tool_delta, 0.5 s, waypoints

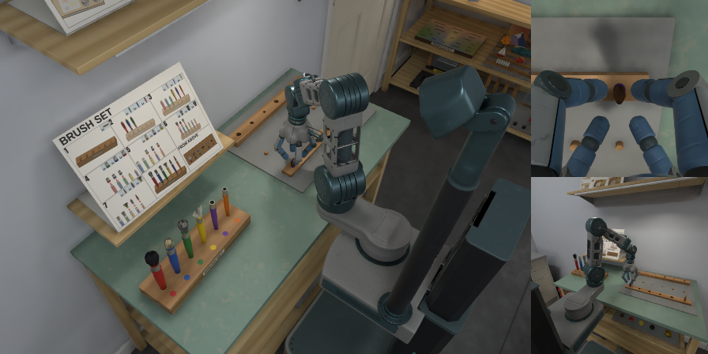R 98 1100 1044, -1 100 0, -99 -1 -14, 40, tips 0 -30 158, 29 0 157, 0 29 157, -29 0 157. Base. Camera 1184, 0 76 65, 100 0 0

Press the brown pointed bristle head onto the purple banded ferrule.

R498499539500500500501t500500500i500500500m500500500r499500500 B500500500
